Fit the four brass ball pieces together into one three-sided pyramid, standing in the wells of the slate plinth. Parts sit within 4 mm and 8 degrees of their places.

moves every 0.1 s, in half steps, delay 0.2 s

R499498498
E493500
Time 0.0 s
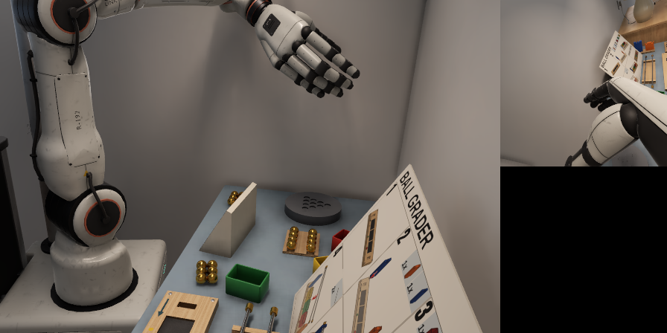C521 R551525486586549512502520402136t521485675i530648677m506649678r482650673l460647646e424504435

R499500498 E474502
E445503
E414505
E386506
E363508
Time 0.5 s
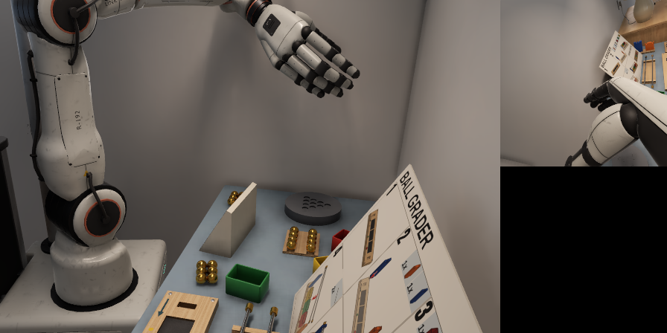C521 R551526486586549512502520402136t521485675i530648677m506649678r482650673l460647646e424504435

E346509
E338509
E340509
E348509
E365508
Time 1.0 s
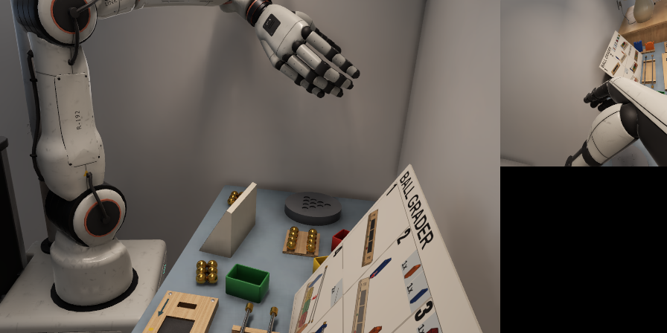C521 R551526486586549512502520402136t521485675i530648677m506649678r482650673l460647646e424504435

E389507
E419505
E452503
hold
hold
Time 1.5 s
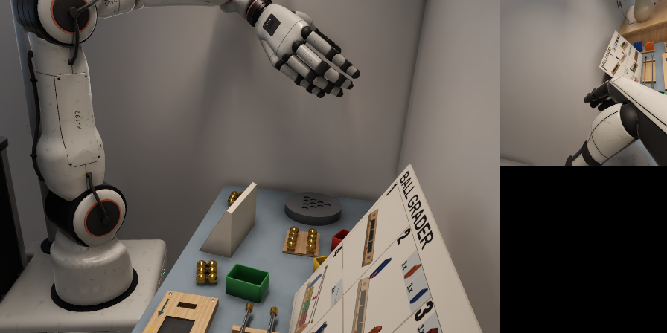C521 R551526486586549512502520402136t521485675i530648677m506649678r482650673l460647646e424504435

hold
hold
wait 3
B496495500
B490487500
B483477500
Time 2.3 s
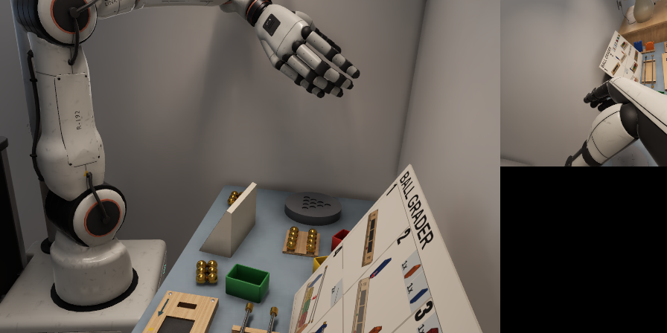C521 R551526486586549512502519402136t521484675i530648677m506649678r482650673l460647646e424504435

B476468500
B471461500
B466455500
B463452500
B462449500
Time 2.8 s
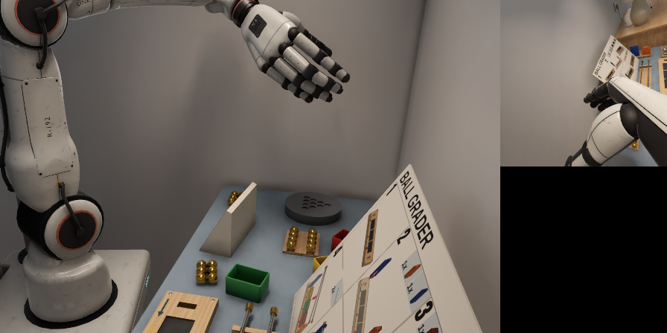C521 R539526466586549511502519402136t521484675i530648677m506649678r482650673l460647646e412504416

B461448500
B462449500
B464452500
B468457500
B473464500
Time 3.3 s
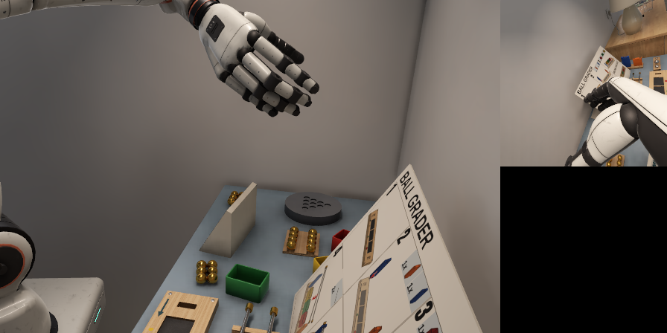C521 R522525440586549512502520402136t521484675i530648677m506649678r482650673l460647646e393504387

B479472500
B485481500
B492490500
hold
hold
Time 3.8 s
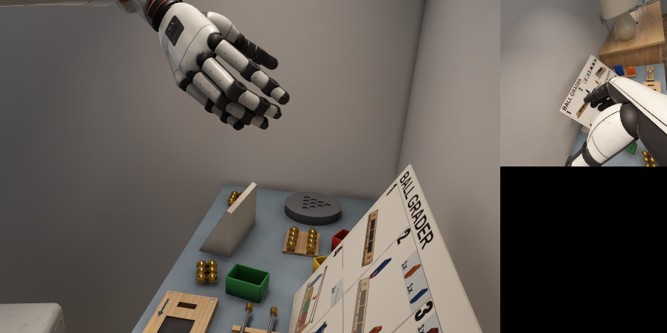C521 R511525423586549512502520402136t521484675i530648677m506649678r482650673l460647646e383504373

hold
hold
hold
E506499
E522498
E546495
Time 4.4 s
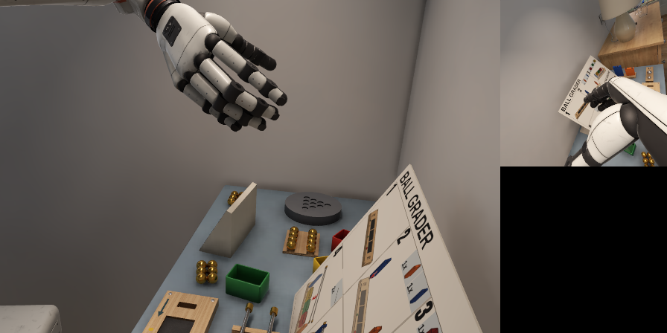C521 R511526423586549512502520402136t521484675i530648677m506649678r482650673l460647646e384504373

E574493
E601490
E624488
E644486
E660485
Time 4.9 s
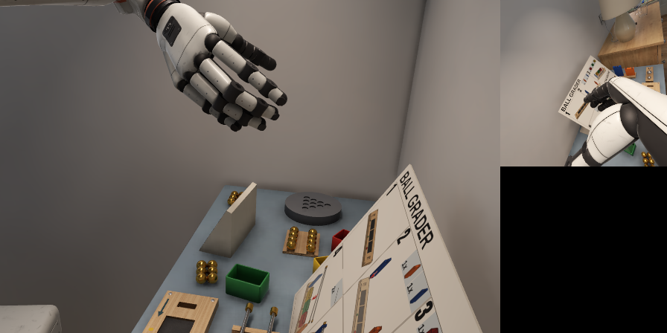C521 R511526423586549512502520402136t521484675i530648677m506649678r482650673l460647646e384504373

E670484
E674483
E673483
E667484
E654485
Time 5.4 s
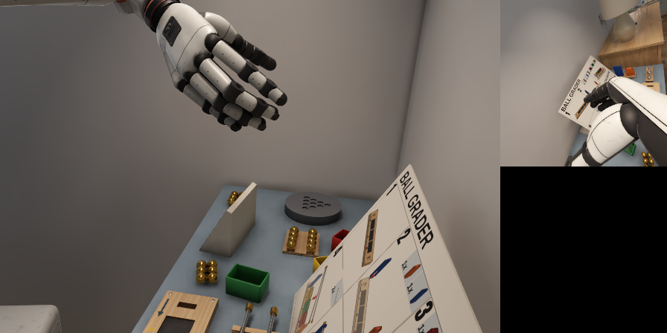C521 R511526423586549512502520402136t521484675i530648677m506649678r482650673l460647646e384504373

E638486
E617488
E592491
E563494
E536497
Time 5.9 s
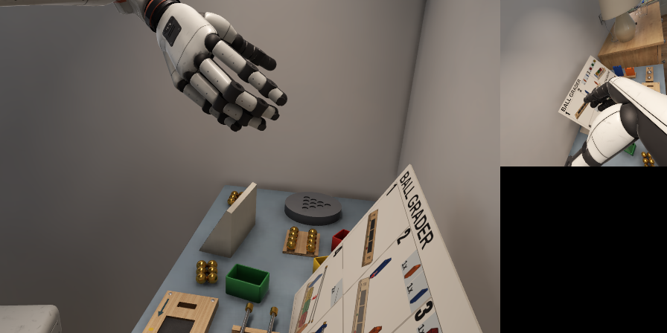C521 R511526423586549512502520402136t521484675i530648677m506649678r482650673l460647646e384504373

hold
hold
hold
hold
hold
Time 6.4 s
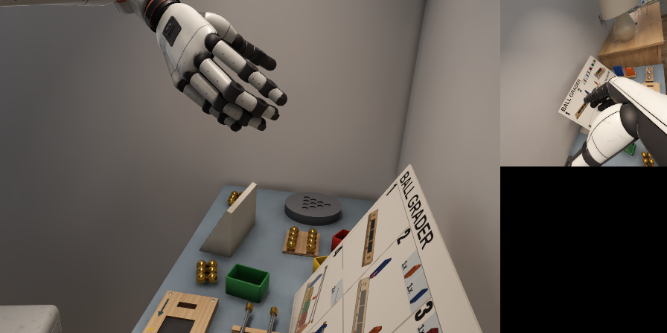C521 R511526423586549512502520402136t521484675i530648677m506649678r482650673l460647646e384504373

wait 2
Ri498500500m500486500r500495501
Ri495500500m500451489r500467498l502482507
Ri493500499m502423457r502420471l506440504
Ri494500499m503434436r503418436l510413471
Rm503467449r503451429l508434436
Rm501492476r501488454l503473441
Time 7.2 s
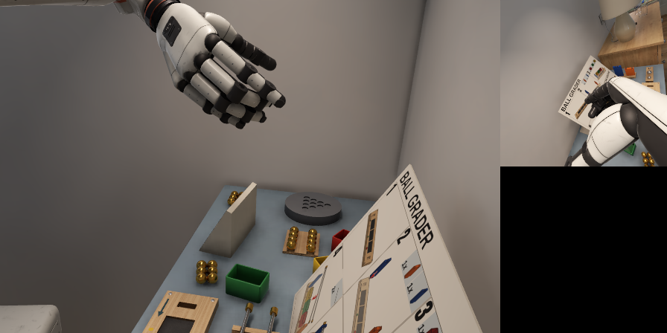C521 R511526423586549512502520402103t521485675i523648676m507570635r484569641l466582647e384504373

Rm500498490r501500483l500499469
Rm500500493l501500494
Rt500501500i500495501r500500498l501501496
R501500498499498502500t500506501i500486502
R503504499496496505500t500511502i500482502r500500499
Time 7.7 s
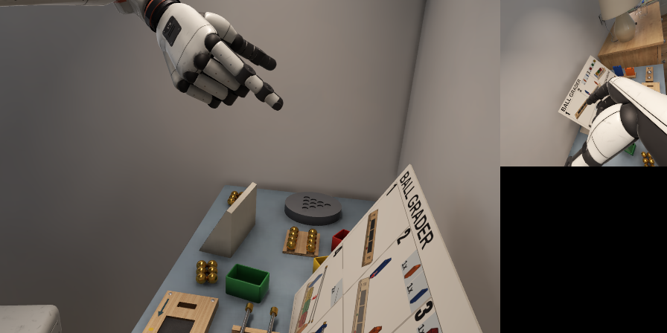C521 R511526423586549512502520402098t521485675i522647676m508562606r486557595l470555587e384504373

R506508500494488513500t500515501i500485501
R510516503490480520500t500513500i500488500
R511518504486476525500t500510500i500496500
R513520504485474527500t500506500
R513520504486472525500t500510500i500489500m501500498r500500498l500500498
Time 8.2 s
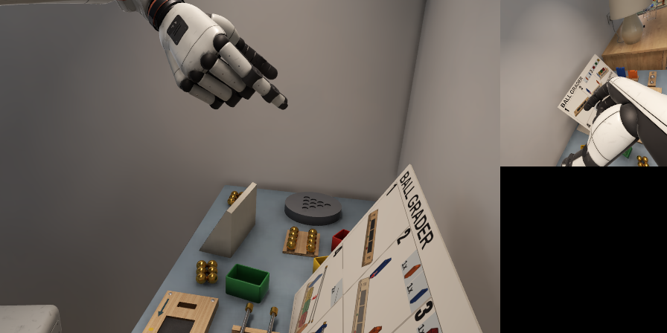C521 R512530425576562518513512402068t522503677i522624678m508562606r486557594l470556585e384504373

R513520504486470525500t500501500i500498500m501500500r500501500l500499500
R513520506486470523500t500501500i500499500r500500501
R513522506486468523500t499500500i500505500m500500501r500500501l501500501
R513524506487468521500t500502500
R515524505488468519500
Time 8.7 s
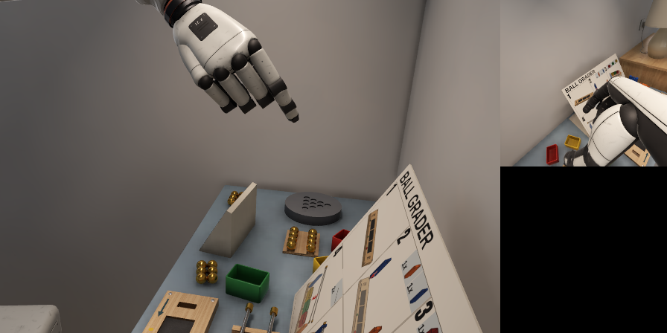C521 R515536427556579525535505406062t522508677i522621678m509562605r486557594l470555585e386504375

R515524507488466519500
R513522506488466517500
R513524506489466515500
R514526509487464515500
R514524509489464513500
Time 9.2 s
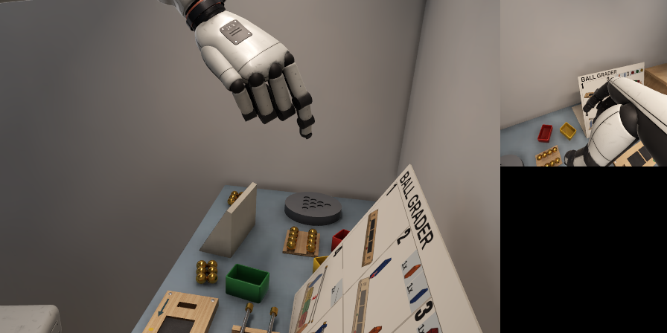C521 R518545430529592528565503424061t521510677i522623678m509562605r486557594l470555585e390504378

R514526509490462512500
R512526508491462510500
R512526510491462508500
R512526510491462508500
R512526510492462506500
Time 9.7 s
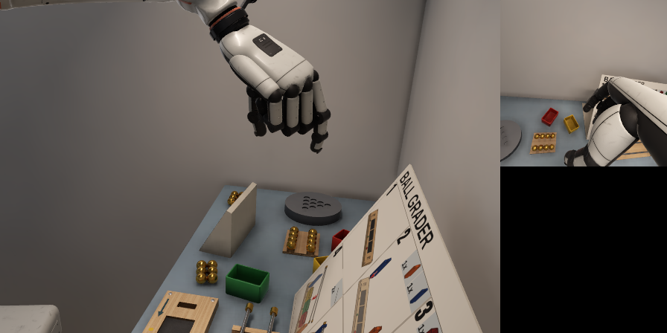C521 R521552432510596524585505448061t521510677i522623678m509562605r486557594l470555585e395504380

R512526508492462504500
R512528510491460503500
R510528509491460501500
R509528511494460500500
R509526511494460498500
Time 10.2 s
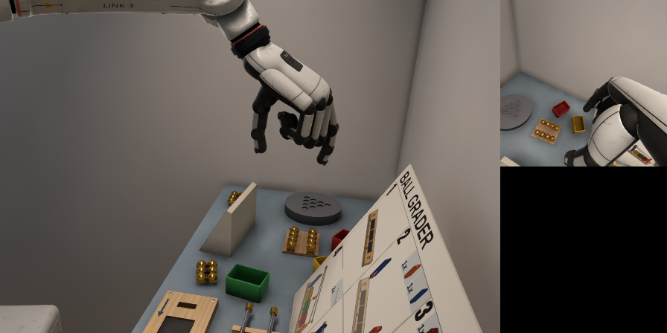C521 R524559435497599515598506482061t521510677i522623678m509562605r486557594l470555585e400505382

R509528511494460498500
R509532511493460496500
R507530511494462494500
R505530510494462494500
R507530511494462492500
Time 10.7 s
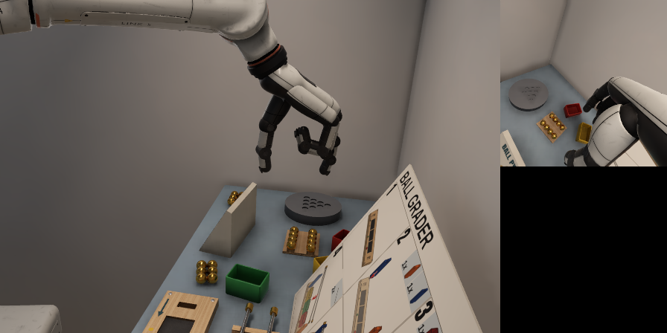C521 R527568438494600505598505520061t521510677i522623678m509562605r486557594l470555585e404506383

R507530511495462490500
R505530510495460490500
R505532512493462487500
R505532512493462487500
R505534512494464486500
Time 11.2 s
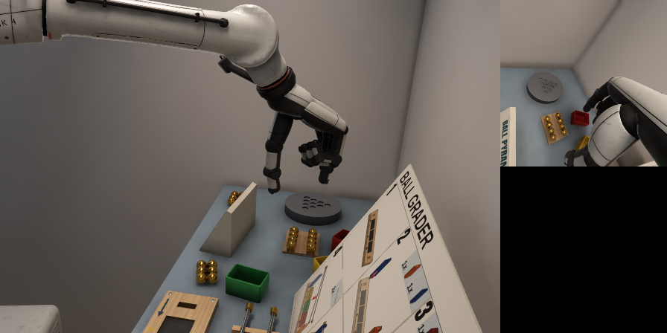C521 R530576441502600497584500554061t521510677i522623678m509562605r486557594l470555585e407507383

R505534510495464484500
R503534511493464483500
R505536512491464481500
R505538512491466481500
R505536510491468481500
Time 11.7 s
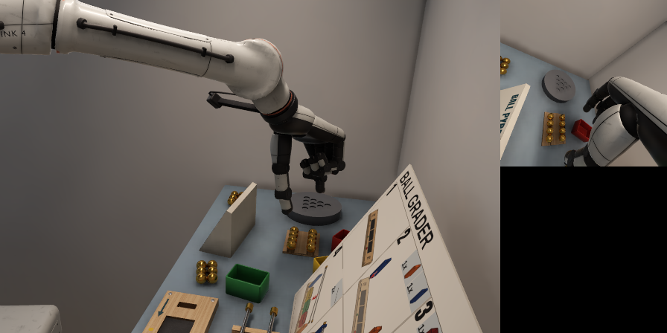C521 R533586445521597491558495582061t521510677i522623678m509562605r486557594l470555585e409507384

R503536509490468478500
R503538511488468477500
R505538512488470477500
R505536510486472477500
R502528507489478482500
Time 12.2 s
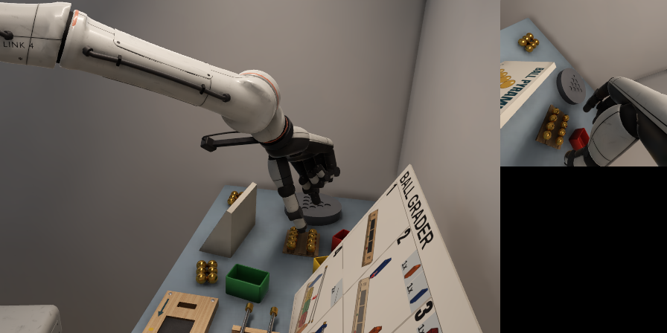C521 R536596448541591490533496594061t521510677i522623678m509562605r486557594l470555585e411508385

R501516504493488489500
R499506502497494495500
R498500499
R499498497
hold
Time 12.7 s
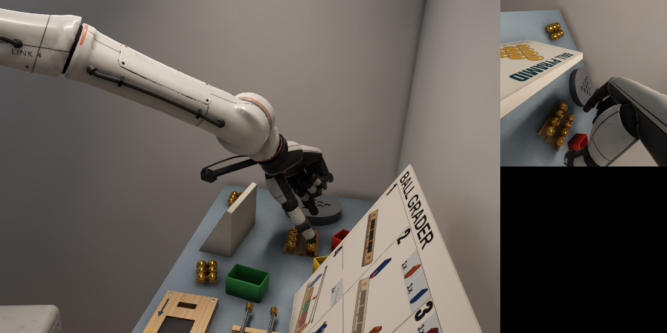C521 R537601450553584490519500598061t521510677i522623678m509562605r486557594l470555585e412508386

hold
hold
hold
R497494497
hold
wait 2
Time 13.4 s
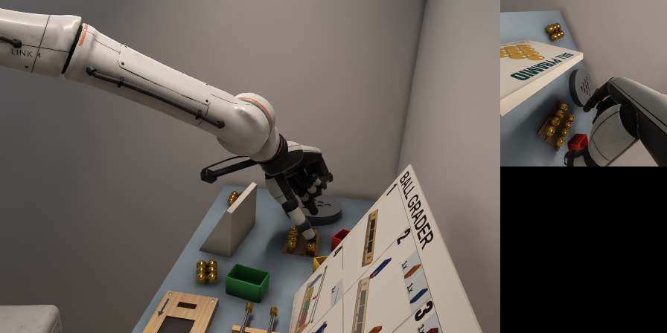C521 R537600449553584490519500598061t521510677i522623678m509562605r486557594l470555585e412508386

R501512498
R501526498
R501536498
R501536498501502498500
R501530498
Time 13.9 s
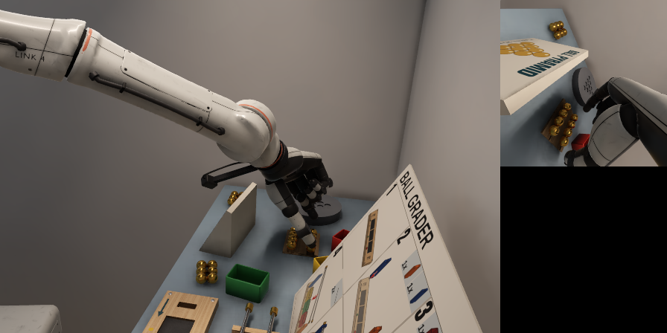C521 R538606449552585490519500598061t521510677i522623678m509562605r486557594l470555585e414509386

R499518497
R499504497
hold
hold
Rt500502500i500498500
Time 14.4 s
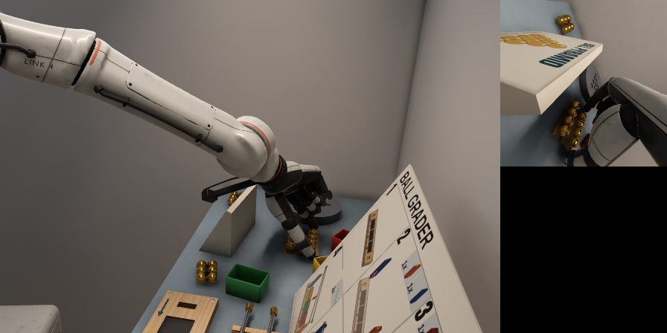C521 R538610449553584490520500598060t521511677i522622678m509562605r486557594l470555585e415510387

Rt500504500i500496500
hold
Rt500504500i500496500
Rt500503500i500496500
Rt500504500i500496500
Rt500504500i500495500
Rt500504500i500495500
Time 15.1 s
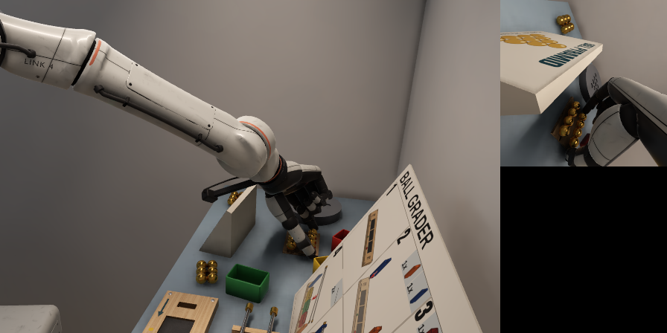C521 R538610449553584490520499598050t522517677i522615678m509562605r486557594l470555585e415510387

Rt500502500i500497500
Rt500509499i500491499m500500497r500500497l500501497
Rt501516498i501485498m500499495r500500496l501500496
Rt501517498i502483498r500500496l501500496
Rt501519498i502481498m500500495r500500496l501501496
Rm500500495r500500496l501501496
Rr500501496
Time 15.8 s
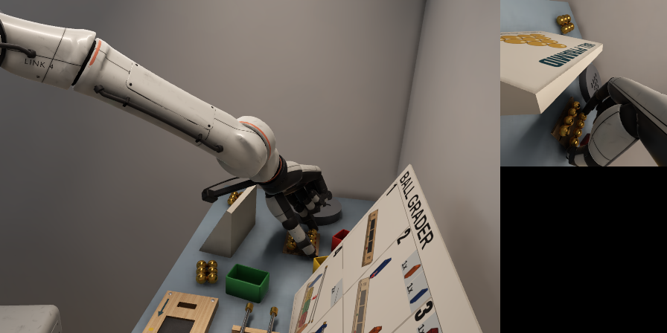C521 R538610449553584490520499598048t522518677i522613678m509562599r486557588l470556579e415510387

Rm500500496r500501496l500501497
Rm500500496r499501496l500500497
R498496499m500500496r499501496l500501497
R498486499m500501496r499501497l500501497
R498472499
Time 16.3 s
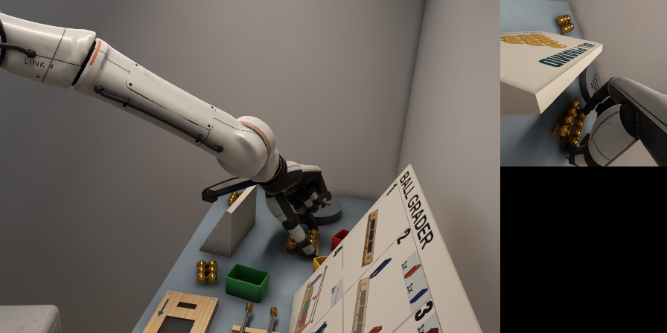C521 R538610449553584490520499598048t522518677i522613678m509562593r486558583l470557575e415510387

R499448502500496500500m500502498r500502498l500501498
R501434509502492501500
R504446520502482501500
R506468533500470500500r499502499
R510486543500464500500
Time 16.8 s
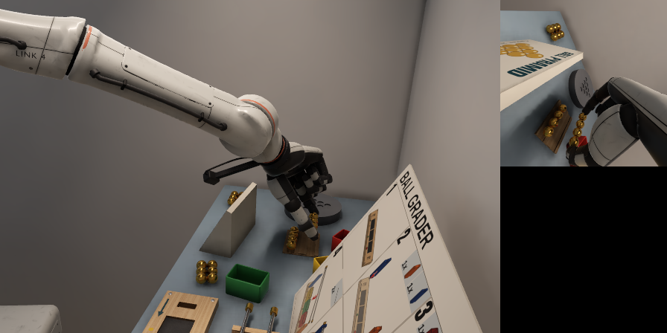C521 R538599452553584494513499599049t522518677i522613678m509564589r486560580l469559572e413509386

R511492545500462500500
R511494545502462501500
R511494545502462501500
R511494545502462501500
R511494545502460501500
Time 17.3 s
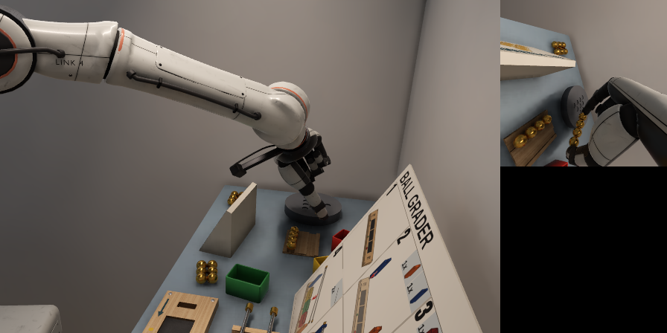C521 R541596465552584511478500598049t522518677i522613678m509564589r485561579l469559572e425514390

R511494545502460501500
R513498546502462501500
R513514546502462501500
R512526548502462501500
R513518544502464501500
